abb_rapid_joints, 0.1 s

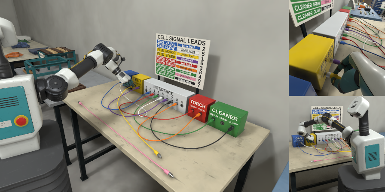R joints -39 125 54 -82 83 -21, 382 -706 57, 11 -48 -87, -98 -22 0, 1, tips 15 36 123, 16 59 125, 7 45 63, -10 43 56, -22 41 51. Torso joints 217. Base. Camera -847 -170 587, 80 -42 -42, -46 -89 1
MoveAbsJ [-38.8,124.7,54.4,-81.7,83.3,-21.4], vmax, fine, tool0;
g_MoveTo 1.0;
Set_thumb [15.4,35.7,123.4];
Set_index [16.3,58.6,125.0];
Set_middle [6.8,44.8,63.1];
Set_ring [-9.9,43.2,56.1];
Set_little [-21.7,41.5,51.1];
Set_torso [217.4];
Set_base [0.0,0.0,0.0];

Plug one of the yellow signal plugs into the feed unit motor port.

MoveAbsJ [-39.5,124.6,53.6,-81.6,82.8,-21.7], vmax, fine, tool0;
g_MoveTo 0.2;
Set_thumb [21.2,65.6,108.5];
Set_index [22.0,26.7,108.1];
Set_middle [6.8,44.8,63.3];
Set_ring [-10.1,42.7,55.6];
Set_little [-21.2,41.1,51.4];
